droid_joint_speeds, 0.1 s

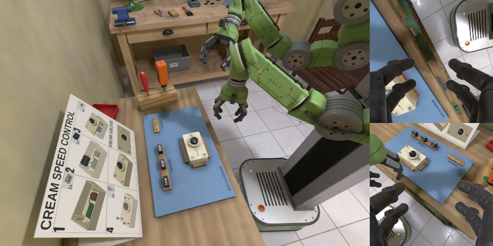R joints 28 -28 87 70 105 -144 92, 491 -215 251, 43 56 -71, 79 -61 1, 74, tips 18 -45 146, 18 45 147, -18 46 147, -18 -45 146. L joints -34 -9 81 44 65 -154 82, 442 -41 128, 1 0 -100, -96 29 0, 48, tips 18 32 147, 18 -32 147, -18 -32 147, -18 32 147. Torso joints 710. Base. Camera 616 438 655, 0 -64 -77, -100 2 -2

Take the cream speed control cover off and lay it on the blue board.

[0.01, -0.03, 0.02, 0.02, 0.01, -0.01, 0.01, 0.41, 0.000, 0.000, 0.000, 0.000, 0.000, 0.000, 0.000, 0.000, 0.000, 0.000, 0.000, 0.000, -0.01, -0.03, 0.03, 0.01, 0.00, -0.01, 0.01, 0.62, 0.000, 0.000, 0.000, 0.000, 0.000, 0.000, 0.000, 0.000, 0.000, 0.000, 0.000, 0.000, 0.000, 0.144, -0.206, 0.54]
